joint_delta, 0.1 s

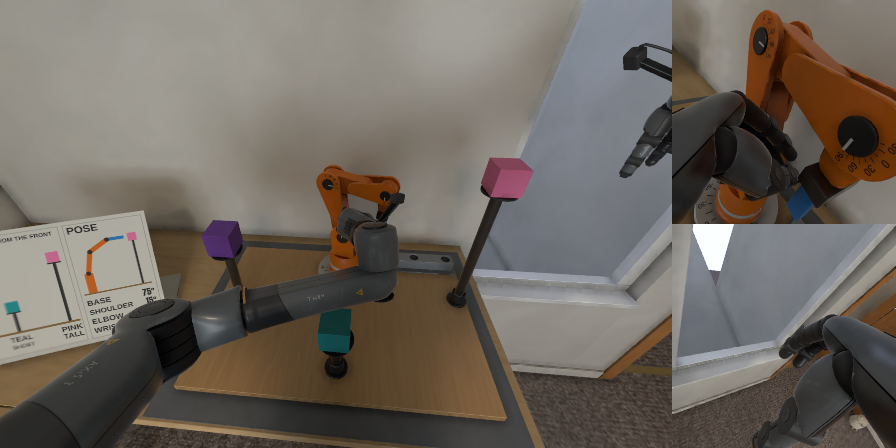R joints 126 93 -116 69 -94 76 -128, 597 -525 422, 7 5 -100, 58 -81 0, 80, tips 16 -2 124, 28 94 125, 6 95 125, -13 40 67. L joints 60 19 -67 85 -1 -82 155, 700 -71 218, 70 -45 -55, -54 -84 0, 4, tips 17 -36 124, 24 -57 124, 6 -57 124, -13 -40 67. Torso joints 668. Base. Head 1 36. Camera 138 0 620, 81 1 -59, 1 -100 0

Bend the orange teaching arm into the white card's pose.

R500500500500500500500499t500500500i500500500m500500500r500501500 L499493496497495514499501t500501500i500500500m500500499r500500500 B500500500 E500500
